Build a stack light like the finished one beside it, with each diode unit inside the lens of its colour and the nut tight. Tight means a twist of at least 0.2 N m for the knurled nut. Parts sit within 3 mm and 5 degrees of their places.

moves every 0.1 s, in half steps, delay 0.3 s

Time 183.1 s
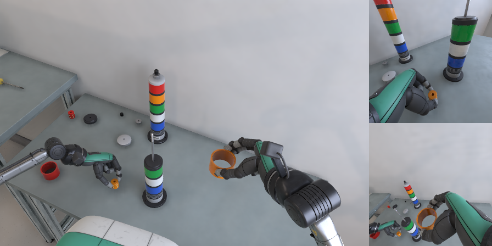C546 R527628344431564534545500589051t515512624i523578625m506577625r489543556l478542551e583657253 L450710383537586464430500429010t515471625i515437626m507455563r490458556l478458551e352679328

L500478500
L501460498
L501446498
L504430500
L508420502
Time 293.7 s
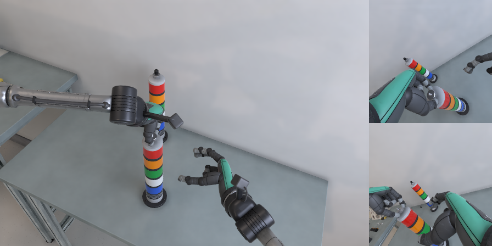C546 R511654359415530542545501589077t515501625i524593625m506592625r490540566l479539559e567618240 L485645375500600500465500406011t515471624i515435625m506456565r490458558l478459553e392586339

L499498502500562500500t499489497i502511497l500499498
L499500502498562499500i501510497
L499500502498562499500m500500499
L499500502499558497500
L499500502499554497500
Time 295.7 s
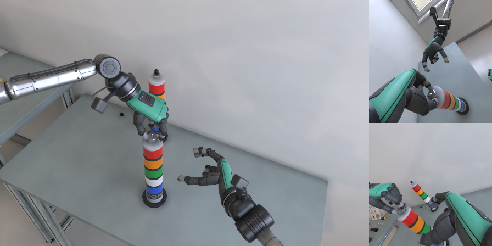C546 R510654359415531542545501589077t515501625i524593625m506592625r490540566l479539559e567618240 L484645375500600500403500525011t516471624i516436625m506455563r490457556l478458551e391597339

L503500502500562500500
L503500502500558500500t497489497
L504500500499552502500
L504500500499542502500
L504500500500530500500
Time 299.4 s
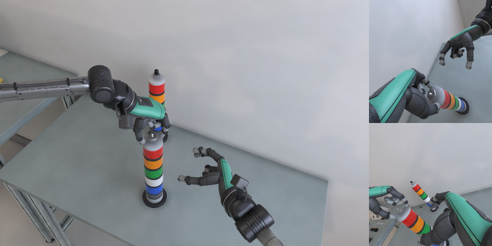C546 R510654359415531542545501589077t515501625i524593625m506592625r490540566l479539559e567618240 L484645375499600500413500450026t516481625i515425625m506456574r490460566l478461560e383590337

R502498501 L502500501501406503500
L500500500501404503500e581492509
L500500500501404503500
L500498500501404503500e591498501
L500500500499408502500
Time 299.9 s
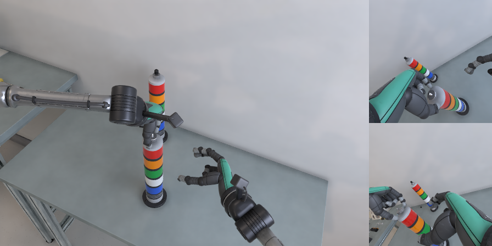C546 R510654359415531542545501589077t515501625i524593625m506592625r490540566l479539559e567617240 L485645375500600500478500402026t516481625i515425625m506456574r490460566l478461560e394586339

L500500500499414502500
L503496499499426502500e573504488
L502500497499442502500e562490486
L499498497499458502500e545480487
Re502508501
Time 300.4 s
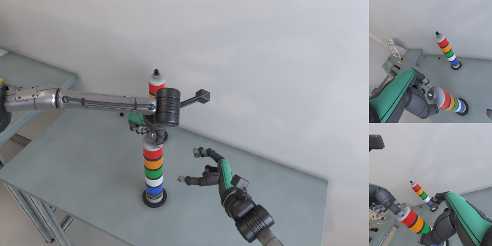C546 R511654359415530542545501589077t515501625i524593625m506592625r490540566l479539559e568619240 L485645376501600501557500418026t516481625i515425625m506456574r490460566l478461560e415587339

hold
L502492501500500500500
hold
hold
Lt499495500i500504500
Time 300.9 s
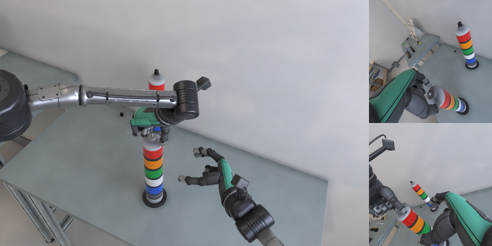C546 R511653359415530543545500589077t515501625i524593625m506592625r490540566l479539559e568618240 L485644376500600500580500440026t516481625i515425625m506456574r490460566l478461560e425584336

Lt499494500i500505500
Li500505500
Lt500495500i500505500
Lt500495500i500505500
Lt500495500i500505500
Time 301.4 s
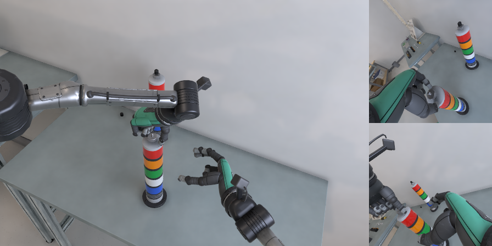C546 R511654359415531542545501589077t515501625i524593625m506592625r490540566l479539559e567618240 L485645375499600500580501440020t515478625i515428625m506456574r490460566l478461560e425584336

Lt500495500i500501500
Lt500495500
L500500500500504500500t500497499i500505499
L498500499500514500500t501494498i501510498m500500498r500500498l500499498
L497500501500528500500t501492497i502512497m500500497r500500497l501500497
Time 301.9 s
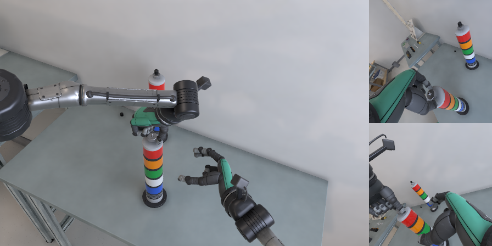C546 R510654359415531542545501589077t515501625i524593625m506592625r490540566l479539559e567618240 L485645375499600500580501440012t515471625i515433626m506456574r490460566l478461560e425584336

L497498501500540500500t501491497i502512497m500500497r500500497l501499497
L498498499500548500500t500490497m500500497r500500497l501499497
L498498499500556500500t500489497m500500497r500500497
L500498500500562500500m500500497r500500497l500500498
L498498499500564500500t499488497i501511497m500500497r500500497l500500498
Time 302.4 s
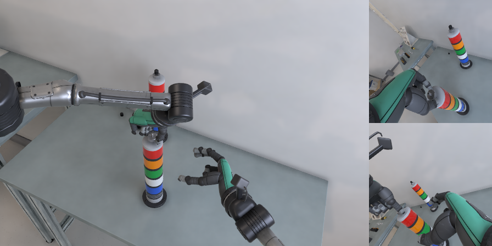C546 R510654359415531542545501589077t515501625i524593625m506592625r490540566l479539559e567618240 L485645375499600500567501426010t516471624i515435625m506456571r490460563l479461557e420583337

L498498499501564498500t500486497i502512497m500500497l500500498
L498498499499562497500t500486496m500500497r500499497l500499498e440494499
Re500500500 L498498499498562499500m500500497l500499498
L498498499500562500500m500500497
L500496500500564500500
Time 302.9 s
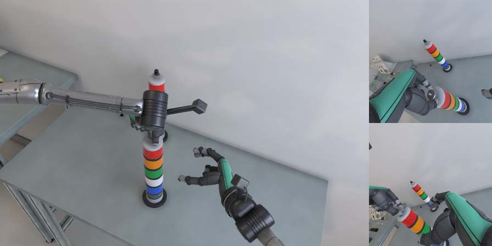C546 R511654359415531542545501589077t515501625i524593625m506592625r490540566l479539559e567618240 L485645375499600501519501402010t516471624i515435625m507456567r490460559l479460553e406581339

L497500501500564500500i501513496m500499499r500499499l500499499
L497498501498564499500
L499498502498562499500
L499498502499562497500t499487496r499498499
L499498502499562497500
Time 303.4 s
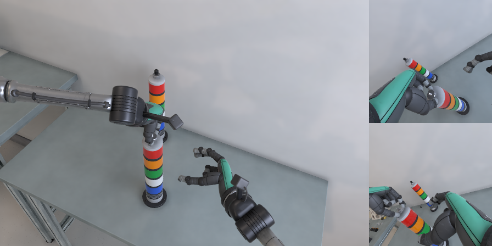C546 R510654359415531542545501589077t515501625i524593625m506592625r490540566l479539559e567618240 L485645375499600501462500407010t516470624i515435626m507456563r490459557l478458551e392581338

L499498502498564499500
L499498502498564499500
L501498503498562499500e499516502
L499498502498562499500
L499498502500564500500
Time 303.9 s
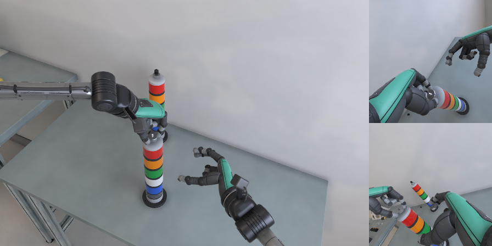C546 R510654359415531542545501589077t515501625i524593625m506592625r490540566l479539559e567618240 L485645375499600500418500443010t516470624i515435625m507455563r490457556l478458551e384585337

L501498503498564499500
L501498503498564499500
L501498503498564499500t497487496
L503498502498564499500e552514510
L503500502498562499500
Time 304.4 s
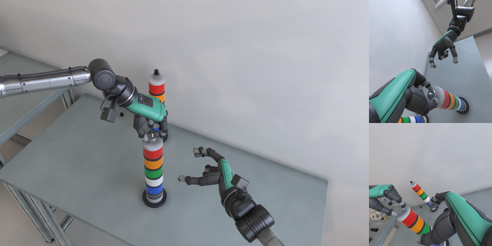C546 R511654359415531542545501589077t515501625i524593625m506592625r490540566l479539559e567618240 L484645375499600501400500497010t516470624i515435625m507455563r490457555l478458551e386591338

L503500502499562502500
L502498501499564502500
L502500501497562501500
L503500502497558501500e585496495
L503498502499550502500
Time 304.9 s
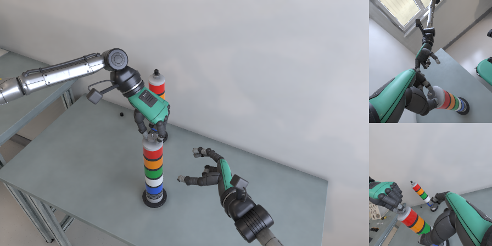C546 R510654359415530542545501589077t515501625i524593625m506592625r490540566l479539559e568619240 L484645375500600501414500551010t516471624i515436625m507455563r490457555l478458551e399596340

L504498500500540500500
L503500499500528500500
L503500499499514502500
hold
hold
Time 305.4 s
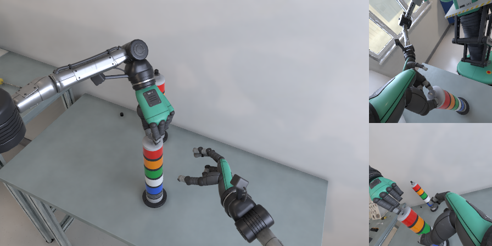C546 R510654359415531542545501589077t515501625i524593625m506592625r490540566l479539559e568619240 L484645375501600500448500585010t516470624i515435625m507455563r490457555l478458551e418596339

Lt497489497i502511497
Lt499495499i501505499
Lt500501500i500499500
Lt500501500
Lt500502500i500498500
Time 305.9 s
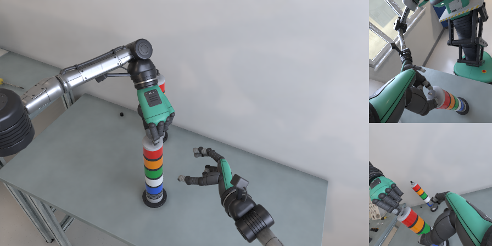C546 R510654359415531542545501589077t515501625i524593625m506592625r490540566l479539559e568619240 L484645375500600500453500588010t516470624i515435625m507455563r490457555l478458551e421596338

Lt500502500i500498500
Lt500505500i500496500
Lt499508500i500493500m500501505r500501502l500500503
Lm500502507r500502506l500501504
Lm500502508r500502504l501503506
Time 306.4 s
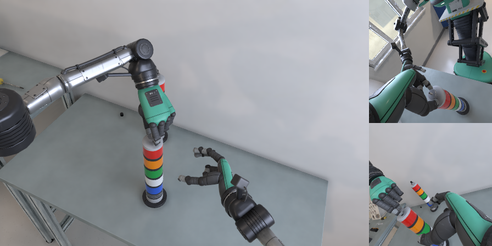C546 R511654359415531542545501589077t515501625i524593625m506592625r490540566l479539559e568619240 L485645375500600500453500588015t516473624i515432626m507455563r490457555l478458551e421596338

Lm500500506r500502506l500502503
Lr500501505l500500502
Lm500499502l500500502
L500498500500486500500
L500498500500468500500r500500501
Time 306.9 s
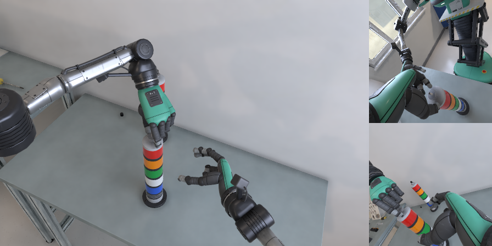C546 R510654359415531542545501589077t515501625i524593625m506592625r490540566l479539559e568619240 L485645375500600500453500588025t515481624i515425626m507457572r490459561l478460556e421596338

L497498501500450500500l501500501
L497498501501434498500
L498498499501420498500m499500501e396492503
L498498499501412498500l500501501
L499496497499408497500
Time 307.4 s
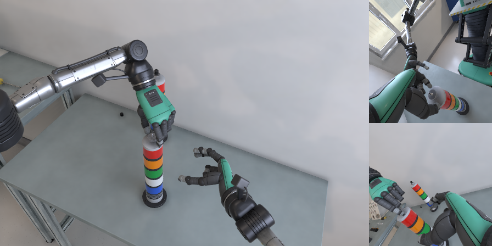C546 R511654359415530542545501589077t515501625i524593625m506592625r490540566l479539559e568619240 L485645375499600500436500577025t515481624i515425626m507456574r490460566l478460558e413596340

L501496498499406497500e424472487
Re500500500 L501498498501408498500
L500500500501412498500e462460486
L502492501501414498500
L499506497500414500500
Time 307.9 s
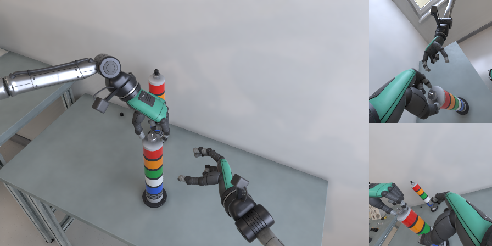C546 R510654359415531542545500589077t515501625i524593625m506592625r490540566l479539559e568619240 L485645375500600500400500509026t515481624i515425626m506456574r490460566l478461559e389592339

L503498499500412500500
L501500498500410500500
L500500500502406501500
L500500500502406501500e563476508
L502500501502404501500
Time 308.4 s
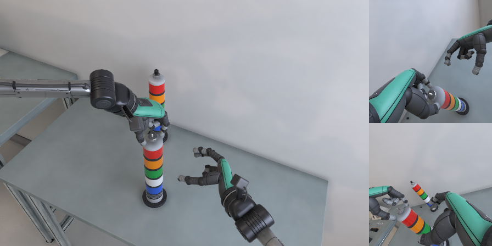C546 R510654359415531542545501589077t515501625i524593625m506592625r490540566l479539559e568619240 L485645375500600500423500436026t515481624i515425626m506456574r490460566l478461560e385583337

L501498503501404503500
L500502500498404503500e591496503
L502500501499406502500
L500500500501408503500
L499502497500416504500
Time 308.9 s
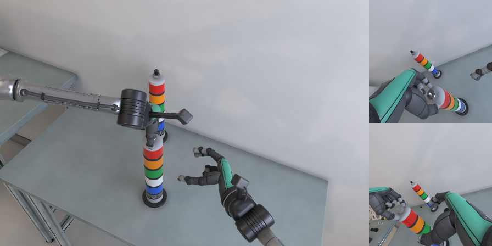C546 R510654359415531542545501589077t515501625i524593625m506592625r490540566l479539559e568619240 L485645375501600500497500400026t515481624i515425626m506456574r490460566l478461560e400578338

L499498497499428502500e569514490
Re503502499 L499500497499442502500
L500500500499460502500
L502492501
L498506496
